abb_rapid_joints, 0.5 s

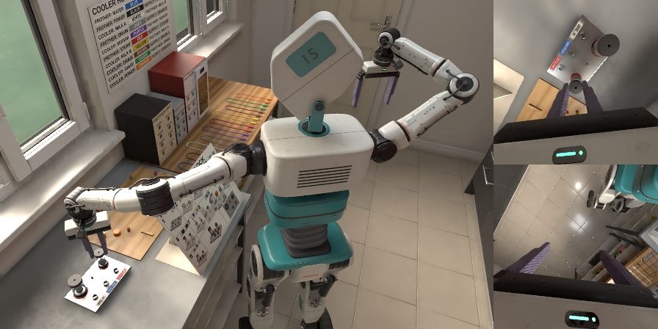R joints -4 123 34 108 -49 102 -146, 330 -344 417, 0 0 -100, 0 100 0, 128. L joints 73 129 -103 78 107 -67 -44, 20 736 98, 0 0 -100, -19 98 0, 33. Torso joints 396. Base. Camera -815 407 1156, 74 -16 -65, -19 -98 3
T_ROB_R: MoveAbsJ [-4.3,123.5,33.7,107.6,-48.7,102.3,-146.2], vmax, fine, tool0;
T_ROB_R: g_MoveTo 128.0;
T_ROB_L: MoveAbsJ [72.6,128.6,-103.1,78.0,107.2,-66.7,-44.3], vmax, fine, tool0;
T_ROB_L: g_MoveTo 32.8;
Set_torso [396.1];
Set_base [0.0,0.0,0.0];

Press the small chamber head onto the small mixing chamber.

T_ROB_L: MoveAbsJ [73.3,127.8,-104.6,77.4,107.2,-65.7,-44.5], vmax, fine, tool0;
T_ROB_L: g_MoveTo 22.8;
